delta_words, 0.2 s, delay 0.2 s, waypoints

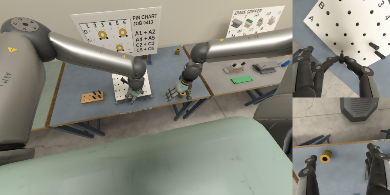R 209 566 329, 0 100 0, -98 0 -20, 126, tips 0 -75 145, 23 74 147, 0 74 147, -23 74 147. L -72 578 362, -11 94 33, 56 -22 80, 7, tips 0 14 145, 23 -78 145, 0 -10 147, -23 -78 145. Base. Camera 1511, 0 87 49, 100 0 0

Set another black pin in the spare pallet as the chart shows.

R left 1 tipaway 0t500500500i500500500m500500500r500500500 L down 3 away 2 close 7t500493497i500500500m500512495r500500500 B500501500
